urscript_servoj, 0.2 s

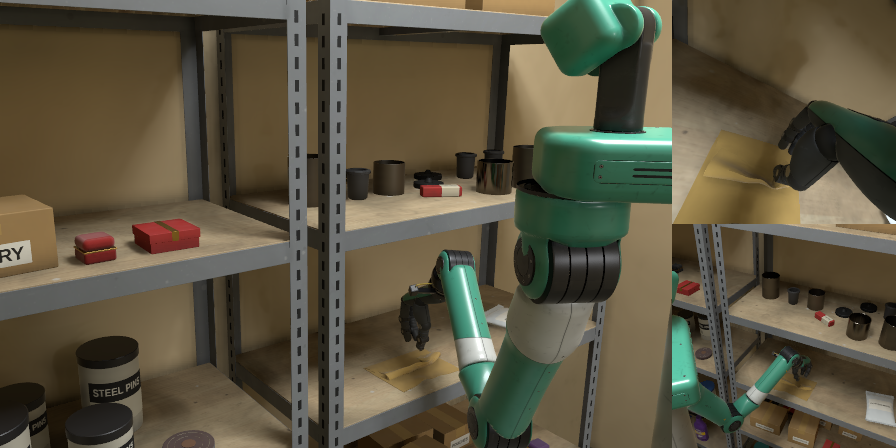R joints 75 22 107 9 -91 -11, 295 -594 72, 2 -4 -100, 49 -87 5, 30, tips 21 33 153, 30 83 155, 6 83 155. Camera 272 893 723, 15 -96 -24, -99 -15 1
servoj([1.3080, 0.3882, 1.8693, 0.1582, -1.5810, -0.1984])
rq_move(191)
set_thumb([0.021, 0.033, 0.153])
set_index([0.030, 0.083, 0.155])
set_middle([0.006, 0.083, 0.155])

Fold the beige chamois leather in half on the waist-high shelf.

servoj([1.2674, 0.3992, 1.8569, 0.0300, -1.5374, -0.0478])
rq_move(190)
set_middle([0.006, 0.084, 0.155])
